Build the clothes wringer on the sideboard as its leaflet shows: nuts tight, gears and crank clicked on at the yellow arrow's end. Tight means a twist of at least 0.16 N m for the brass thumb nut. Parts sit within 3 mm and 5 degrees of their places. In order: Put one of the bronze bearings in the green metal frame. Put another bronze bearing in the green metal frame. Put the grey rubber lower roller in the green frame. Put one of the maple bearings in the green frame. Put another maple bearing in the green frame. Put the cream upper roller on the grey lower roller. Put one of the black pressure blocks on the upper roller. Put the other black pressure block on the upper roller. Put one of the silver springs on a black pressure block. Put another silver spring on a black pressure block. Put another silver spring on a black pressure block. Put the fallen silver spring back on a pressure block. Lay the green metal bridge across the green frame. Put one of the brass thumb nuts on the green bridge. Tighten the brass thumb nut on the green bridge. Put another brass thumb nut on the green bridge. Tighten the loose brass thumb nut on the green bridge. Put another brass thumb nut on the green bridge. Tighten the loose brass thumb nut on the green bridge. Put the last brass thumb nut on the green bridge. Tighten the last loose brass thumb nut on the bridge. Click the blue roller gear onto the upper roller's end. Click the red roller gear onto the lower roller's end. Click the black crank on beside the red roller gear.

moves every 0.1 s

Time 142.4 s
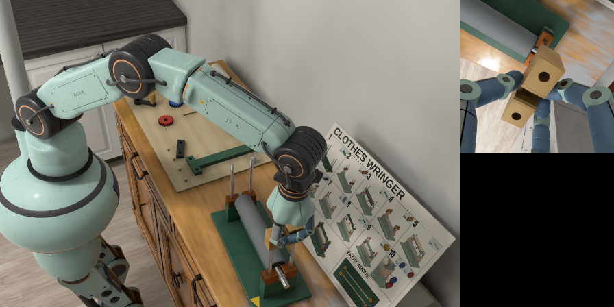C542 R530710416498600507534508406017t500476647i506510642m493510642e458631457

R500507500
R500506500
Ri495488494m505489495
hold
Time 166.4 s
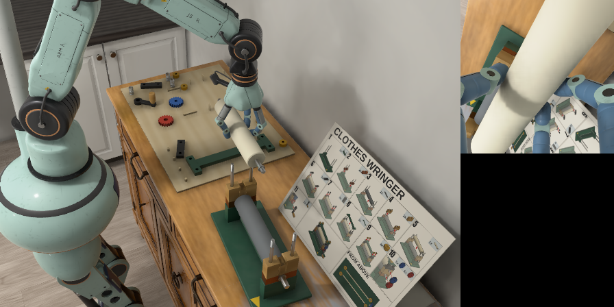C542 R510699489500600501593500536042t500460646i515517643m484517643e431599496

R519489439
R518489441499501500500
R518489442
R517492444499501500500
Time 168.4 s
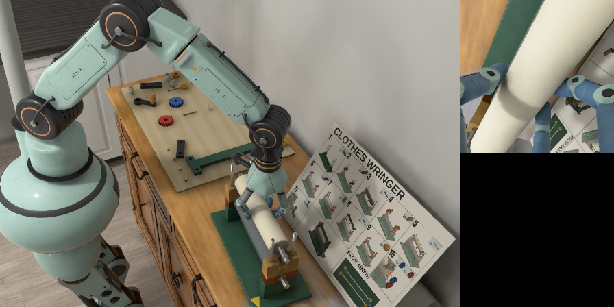C542 R521726449500600499594500534041t500460646i515517643m484517643e453616476

R500507501499500500500
hold
R499499500
hold
hold
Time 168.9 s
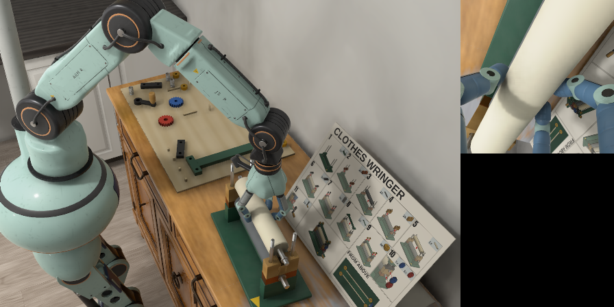C542 R521728449501600498594500534041t500460646i514517643m484517643e454617476

R500504500m510485493
R500511500501500501500
R500511500
R499506501
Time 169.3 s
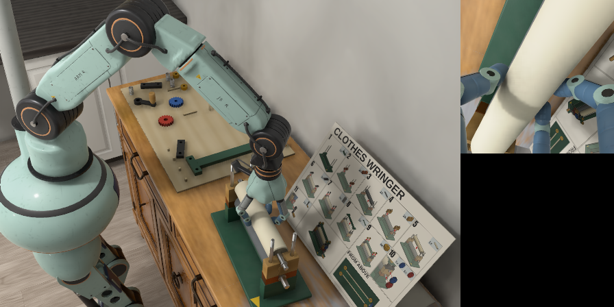C542 R522732449500600499594500534041t500460646i514517643m484517643e455619476

hold
Ri491483493
hold
hold
R500501500t500513497i494493497m506493497
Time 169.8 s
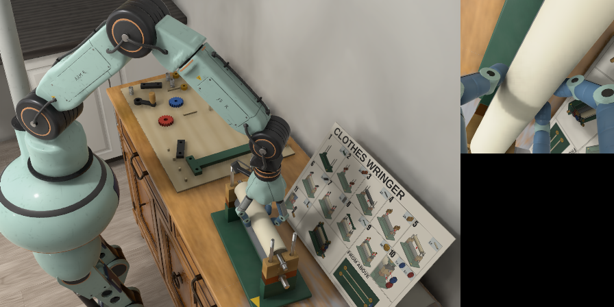C542 R521732449500600499594500534041t500460646i514517643m484517643e456619476

Rt500501500i499500500m500500501
R500501500t500498500i502501500m498501500
Rt500496500i504501500m496501500
Rt500490500i517506502m483506502
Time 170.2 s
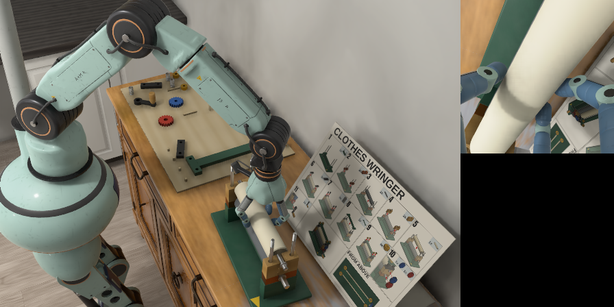C542 R521733449500600499594501534047t500456647i516519643m482519643e456619476

Rt500486500i527511503m474510503
Rt500492500i524507503m478507503
Rt500501500i514502501m487503501
Rt500505500m496499500
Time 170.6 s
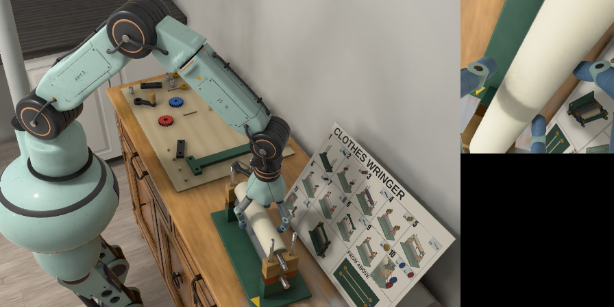C542 R521733449500600499594501534084t500448647i541525646m459526646e456619476

Rm499499500
Rm499499500
R500499500
hold
R501499500
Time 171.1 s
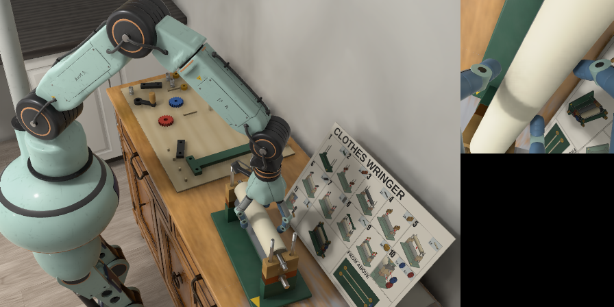C542 R521732449500600499594501534082t500451647i542525646m458524646e456619476

hold
hold
hold
R500485500
